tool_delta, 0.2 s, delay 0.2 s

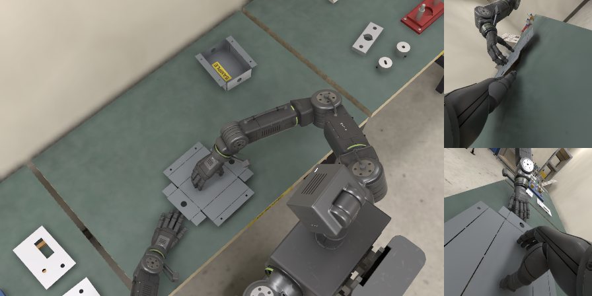R -60 1584 705, -2 100 0, -82 -2 -57, 70, tips 12 -2 104, 18 81 105, 3 80 105, -10 81 102, -24 82 89. L -186 1649 534, -3 95 32, -37 29 -88, 25, tips 46 -87 62, 22 -121 81, 3 -128 86, -15 -122 82, -34 -103 71. Base. Camera 2469, -1 89 46, 100 1 0

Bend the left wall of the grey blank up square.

R500498516502501500501t501502501i500499500m499506502r500500500l500500500 L503483491507503499499t501500500i500499499m500500500r499501500 B500500500
